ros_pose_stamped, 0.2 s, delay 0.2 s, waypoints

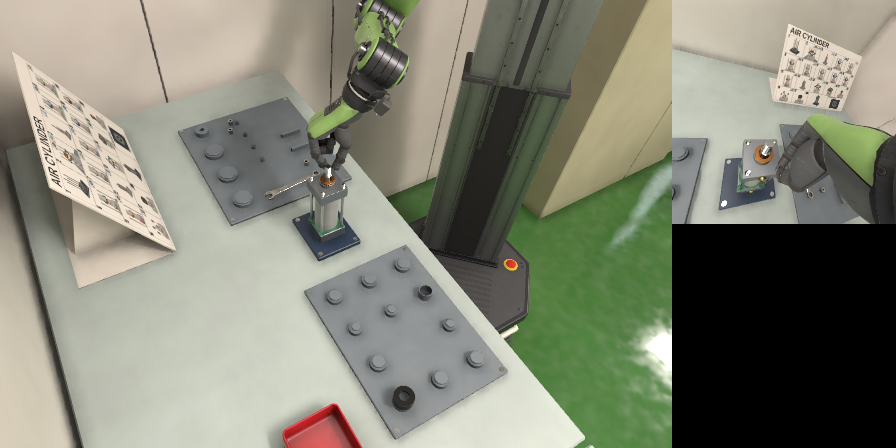R 398 -346 158, 11 16 -98, 22 -97 -13, 0, tips 13 41 122, 16 55 124, 6 44 71, -10 40 63. Base. Camera 1123 -170 881, -62 -14 -77, -26 97 3
pose: {position: {x: 0.3975, y: -0.3462, z: 0.1584}, orientation: {x: -0.990, y: -0.105, z: -0.066, w: 0.072}}
gripper: {position: 0.0000}
thumb: {thumb_x: 0.0131, thumb_y: 0.0406, thumb_z: 0.1225}
index: {index_x: 0.0163, index_y: 0.0551, index_z: 0.1240}
middle: {middle_x: 0.0059, middle_y: 0.0441, middle_z: 0.0711}
ring: {ring_x: -0.0100, ring_y: 0.0403, ring_z: 0.0629}
base: {forward: 0.0000, left: 0.0000, turn_left: 0.000}

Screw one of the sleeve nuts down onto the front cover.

pose: {position: {x: 0.3986, y: -0.3462, z: 0.1572}, orientation: {x: -0.990, y: -0.105, z: -0.066, w: 0.071}}
gripper: {position: 0.0002}
thumb: {thumb_x: 0.0160, thumb_y: 0.0478, thumb_z: 0.1200}
index: {index_x: 0.0176, index_y: 0.0476, index_z: 0.1213}
middle: {middle_x: 0.0059, middle_y: 0.0440, middle_z: 0.0670}
ring: {ring_x: -0.0100, ring_y: 0.0408, ring_z: 0.0589}
base: {forward: 0.0001, left: 0.0000, turn_left: 0.000}
